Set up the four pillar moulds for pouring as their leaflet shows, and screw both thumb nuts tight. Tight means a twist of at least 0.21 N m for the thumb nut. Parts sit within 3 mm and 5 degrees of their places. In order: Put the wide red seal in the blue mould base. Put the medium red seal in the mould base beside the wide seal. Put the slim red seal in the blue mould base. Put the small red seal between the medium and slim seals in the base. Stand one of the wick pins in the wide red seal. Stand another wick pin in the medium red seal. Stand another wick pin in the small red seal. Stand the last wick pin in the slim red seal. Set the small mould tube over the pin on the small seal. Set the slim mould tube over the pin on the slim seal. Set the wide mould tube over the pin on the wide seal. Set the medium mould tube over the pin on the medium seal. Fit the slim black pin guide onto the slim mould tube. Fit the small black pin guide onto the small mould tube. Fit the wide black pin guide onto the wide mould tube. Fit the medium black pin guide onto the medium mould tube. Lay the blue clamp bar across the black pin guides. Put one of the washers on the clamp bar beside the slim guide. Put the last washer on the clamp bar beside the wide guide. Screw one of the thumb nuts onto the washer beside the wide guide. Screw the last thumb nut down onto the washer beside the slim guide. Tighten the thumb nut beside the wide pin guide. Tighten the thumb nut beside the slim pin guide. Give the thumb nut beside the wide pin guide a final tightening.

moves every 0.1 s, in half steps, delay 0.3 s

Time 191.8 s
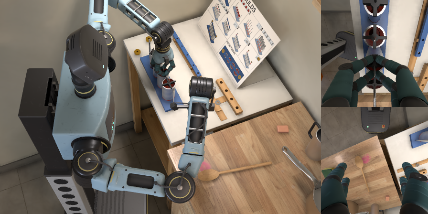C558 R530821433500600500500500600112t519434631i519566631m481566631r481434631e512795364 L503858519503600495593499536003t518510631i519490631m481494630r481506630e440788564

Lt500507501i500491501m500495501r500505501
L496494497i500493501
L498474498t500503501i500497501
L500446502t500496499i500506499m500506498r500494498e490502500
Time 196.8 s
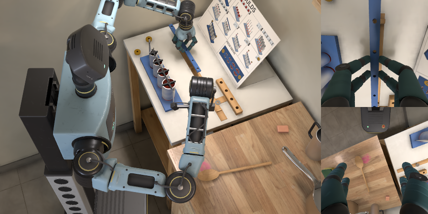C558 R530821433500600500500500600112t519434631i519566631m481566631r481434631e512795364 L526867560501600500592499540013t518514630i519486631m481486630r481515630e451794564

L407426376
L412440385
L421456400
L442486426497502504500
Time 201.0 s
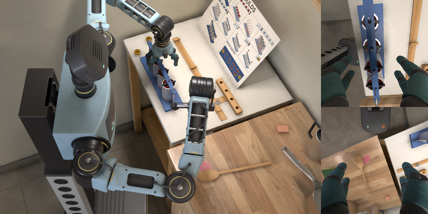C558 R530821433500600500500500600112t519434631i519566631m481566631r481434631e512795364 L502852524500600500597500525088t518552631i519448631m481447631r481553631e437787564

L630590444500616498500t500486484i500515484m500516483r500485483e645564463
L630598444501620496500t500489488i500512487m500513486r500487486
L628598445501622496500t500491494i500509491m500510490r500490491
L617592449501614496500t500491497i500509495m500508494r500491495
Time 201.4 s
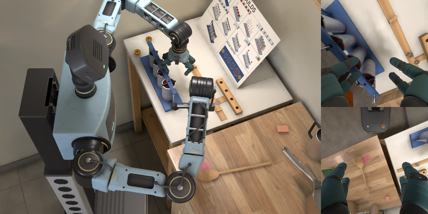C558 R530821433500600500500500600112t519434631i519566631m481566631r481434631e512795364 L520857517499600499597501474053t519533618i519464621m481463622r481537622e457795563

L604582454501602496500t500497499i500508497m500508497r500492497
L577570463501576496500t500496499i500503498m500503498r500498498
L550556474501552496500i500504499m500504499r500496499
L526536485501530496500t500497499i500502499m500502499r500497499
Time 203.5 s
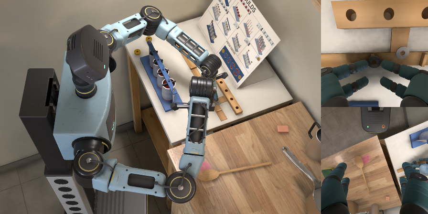C558 R530821433500600500500500600112t519434631i519566631m481566631r481434631e512795364 L549887505500600500537500407021t519519610i519481608m481481609r481519609e487812546

Lt500495499i500504500
Lt500500501i500499500m500505500r500496500
Lt500498499i500502499m500502499r500498499
Lt500497498i500505497m500504497r500495497
Lt500496497i500506497m500504497
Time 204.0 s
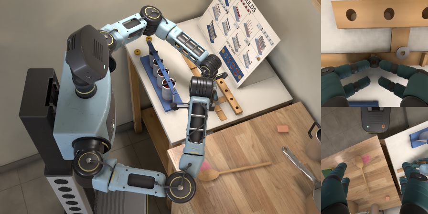C558 R530821433500600500500500600112t519434631i519566631m481566631r481434631e512795364 L549887505500600500537500407014t519515609i519484608m481485609r481514609e487812546

Lt500496498i500507497m500504497r500496497
Lm500503498r500497498
Lt500495498i500508496m500503499r500497499
Lt500494497i500509495m500503499r500497499
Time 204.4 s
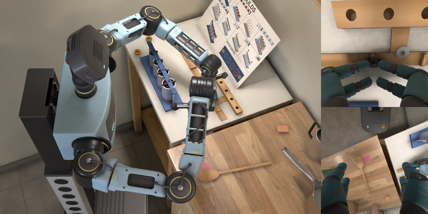C558 R530821433500600500500500600112t519434631i519566631m481566631r481434631e512795364 L549887505500600500537500407013t519514608i519485608m481489607r481510607e487812546

hold
hold
L498490500
L498480500
L498470498i500509495
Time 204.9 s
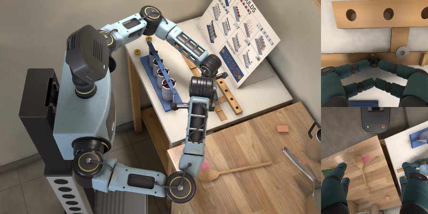C558 R530821433500600500500500600112t519434631i519566631m481566631r481434631e512795364 L549887505500600500537500407013t519514609i519485609m481493605r481507605e487812546

L498468498t500495497m500500501r500500501
L498476498
hold
Li500508495
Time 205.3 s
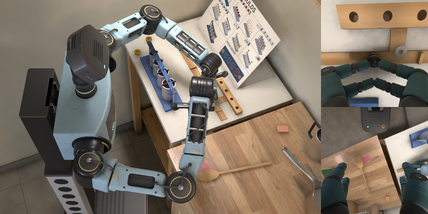C558 R530821433500600500500500600112t519434631i519566631m481566631r481434631e512795364 L549884505500600500537500407013t519514609i519484609m481493605r481507605e487812546

Lt500496498
Lm500499500
L496498497r500501500
L496494497
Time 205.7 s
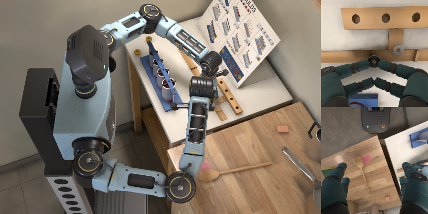C558 R530821433500600500500500600112t519434631i519566631m481566631r481434631e512795364 L549882505500600500537500407013t519514609i519484609m481492606r481507606e487811547

L494472501500506500500
L486446507500512500500
L461424529500526500500
L431414557500540500500
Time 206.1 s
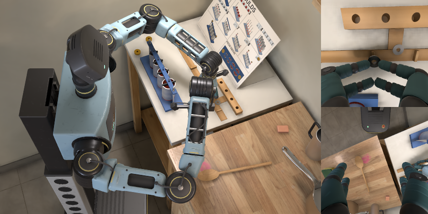C558 R530821433500600500500500600112t519434631i519566631m481566631r481434631e512795364 L549882505500600500537500407013t519514609i519485609m481492606r481508606e487811547

L398420585500558500500
L376430605500572500500
L361438616500582502500
L355440619502588502500
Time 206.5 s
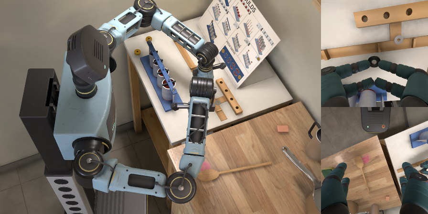C558 R530821432499600500500500600112t519434631i519566631m481566631r481434631e512795364 L543871510501600500523500403013t519514609i519485609m481492606r481508606e482806552

L352442620502590502500
L354442621502592502500e315430506
L354442621501592504500
L355444619501590504500
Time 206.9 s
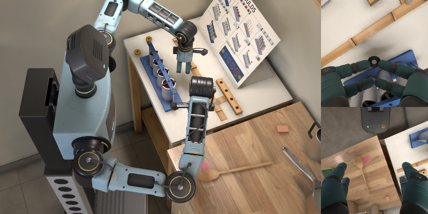C558 R530821433500600500500500600112t519434631i519566631m481566631r481434631e512795364 L523861528502600500480500402013t519514609i519485609m481492606r481508606e458796563

L360450614501584504500
L370462602502574502500
L402488576500556502500
L435514548500540502500
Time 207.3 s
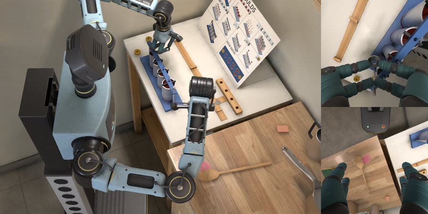C558 R530821433500600500500500600112t519434631i519566631m481566631r481434631e512795364 L501852546501600500437501423013t519514609i519485609m481492606r481508606e429785562

L466522524
hold
hold
hold
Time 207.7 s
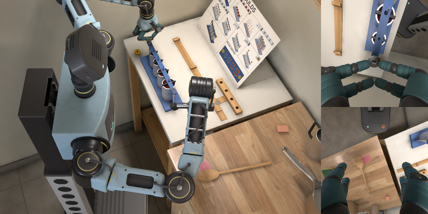C558 R530821432500600500500500600112t519434631i519566631m481566631r481434631e512795364 L486851558501600500416500445013t519514609i519485609m481492606r481508606e411780554

L496500499
Le498510502
hold
L498498498
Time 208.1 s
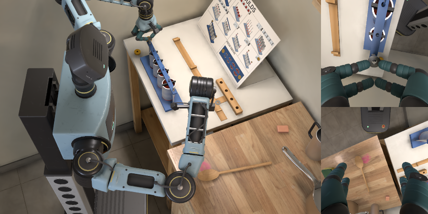C558 R530821433500600500500500600112t519434631i519566631m481566631r481434631e512795364 L485852559500600500415500447013t519514609i519485609m481492606r481508606e410780554

hold
hold
hold
hold
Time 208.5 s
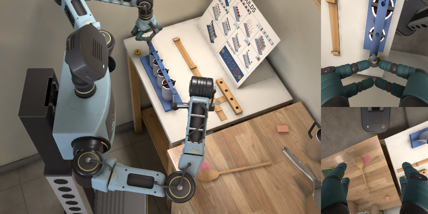C558 R530821433500600500500500600112t519434631i519566631m481566631r481434631e512795364 L485853559500600500415500447013t519514609i519485609m481492606r481508606e410781554

L498504500
L500510500
L500514498
L500514498
L500518498
L498522498
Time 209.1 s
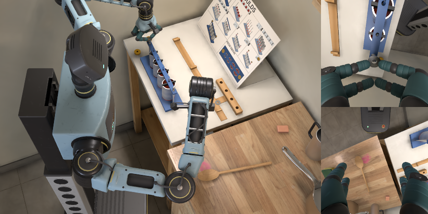C558 R530821433500600500500500600112t519434631i519566631m481566631r481434631e512795364 L485853559500600500415500447013t519514609i519485609m481492606r481508606e410781554

L498526498
L498526498
L498520498
hold
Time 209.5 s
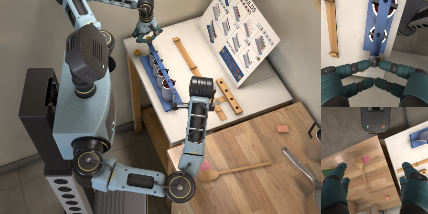C558 R530821433500600500500500600112t519434631i519566631m481566631r481434631e512795364 L485857559500600500415500447013t519514609i519485609m481492606r481508606e411781555

hold
hold
hold
Lt500498499i500504498
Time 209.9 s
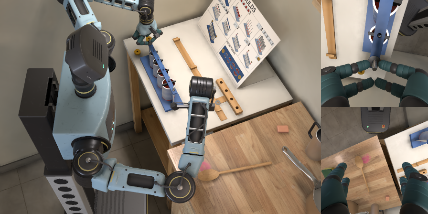C558 R530821433500600500500500600112t519434631i519566631m481566631r481434631e512795364 L485860559500600500415500447013t519514609i519485609m481492606r481508606e412781555

Lt500500501i500500501
Lt500502500i500498500m500498500r500502500
Lt500505500i500495500m500495500r500505500
Lt500506500i500494500m500492501r500509501
Lt500504500m500492502r500508502
Li500499500m500494502r500506502
Lm500496502r500504502
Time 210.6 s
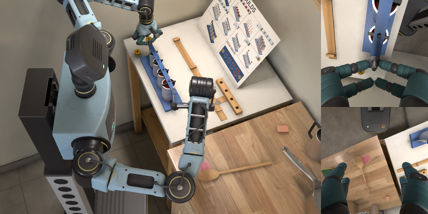C558 R530821433500600500500500600112t519434631i519566631m481566631r481434631e512795364 L485860559500600500415500447016t519516609i519484609m481490606r481510606e412781555

L498486500
L498462500
L503430495500496500500i500501500
L511396486500488500500
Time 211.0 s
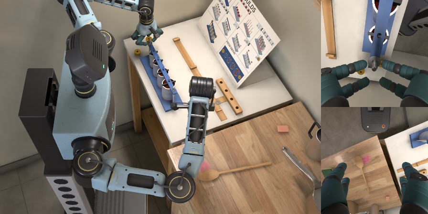C558 R530821433500600500500500600112t519434631i519566631m481566631r481434631e512795364 L485860559500600500415500447024t519520610i519480609m481483608r481517608e412781555

L534404464500474500500e518508512
L569448435500460500500
L599502406500446500500
L617542390500438500500
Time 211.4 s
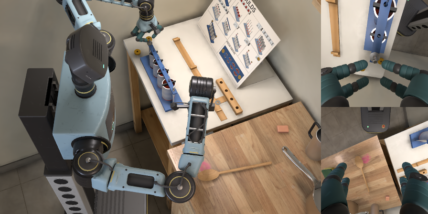C558 R530821433500600500500500600112t519434631i519566631m481566631r481434631e512795364 L486852559500600500416500446023t519520610i519481609m481481609r481519609e411780554

L623562381500432500500
L624568377500430498500
L624570375498428498500
L626570375499428496500
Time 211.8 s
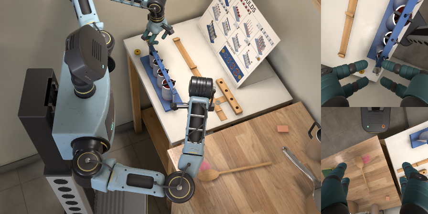C558 R530821433500600500500500600112t519434631i519566631m481566631r481434631e512795364 L499847548499600500432500427022t519520610i519481609m481481609r481519609e424783561

L628572376499428496500
L630572376501428496500
L628572376501428496500e662570430
L626570377501428496500
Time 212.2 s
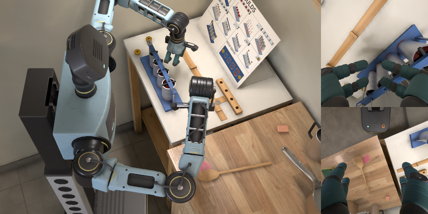C558 R530821433500600500500500600112t519434631i519566631m481566631r481434631e512795364 L518858530499600500463500407022t519520610i519481609m481481609r481519609e451793564

L619566380501430496500
L611562390501436496500
L591558407501446496500
L567552432501460496500
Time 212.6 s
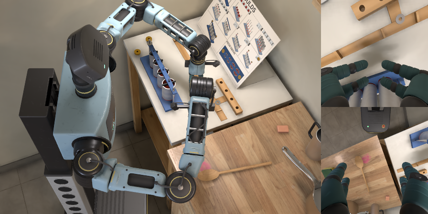C558 R530821433500600500500500600112t519434631i519566631m481566631r481434631e512795364 L539870511499600500501500400022t519520610i519481609m481481609r481519609e477805555

L540540457501476496500
L519524477
hold
hold
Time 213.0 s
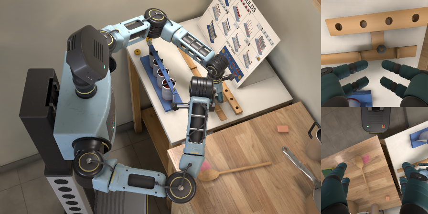C558 R530821432500600500500500600112t519434631i519566631m481566631r481434631e512795364 L555879497499600500532500405022t519520610i519481609m481481609r481519609e493812540

hold
hold
L500510500
L502520500
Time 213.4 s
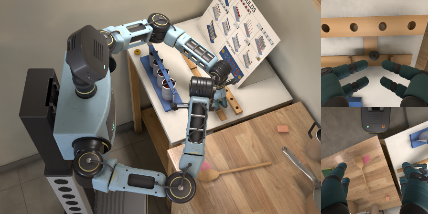C558 R530821433500600500500500600112t519434631i519566631m481566631r481434631e512795364 L557882494500600500536500407022t519520610i519481609m481481609r481519609e495814537

L502528500
L500530500
L498530500
L498526498
